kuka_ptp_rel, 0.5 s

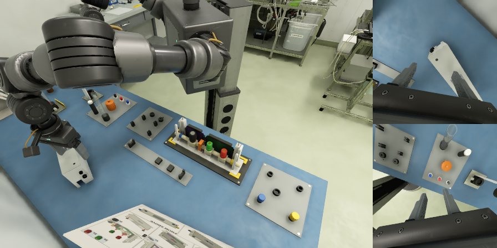R joints 126 10 -105 116 -67 28 -58, 423 -63 213, 0 0 -100, 97 -25 0, 38. L joints 121 32 -131 91 -66 25 -154, 573 326 140, 0 0 -100, 87 -49 0, 84. Torso joints 705. Base. Camera 285 755 623, -16 -66 -73, -96 28 -4

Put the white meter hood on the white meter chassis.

R: PTP_REL {A1 -0.25, A2 -0.11, A3 -0.20, A4 -0.47, A5 0.02, A6 -0.07, A7 -0.39}
L: PTP_REL {A1 -0.16, A2 -0.14, A3 -0.13, A4 -0.41, A5 -0.01, A6 0.12, A7 -0.28}
SET_base({forward 6.4, left -0.1, turn_left -1.65})
